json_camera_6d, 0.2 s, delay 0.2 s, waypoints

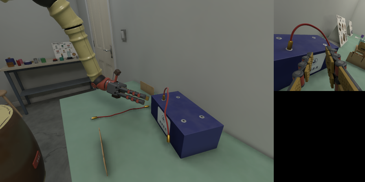R 28 32 586, 85 30 -43, -47 8 -88, 29. Base. Camera 433, -4 -90 -43
{"arm": {"position": [0.028, 0.032, 0.586], "rotation": [0.232, -0.950, -0.209, -0.471, 0.079, -0.879], "gripper": 0.029}, "base": [0.000, 0.000, 0.000]}

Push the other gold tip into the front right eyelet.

{"arm": {"position": [0.029, 0.051, 0.564], "rotation": [0.264, -0.952, -0.153, -0.370, 0.047, -0.928], "gripper": 0.029}, "base": [0.001, 0.000, 0.000]}
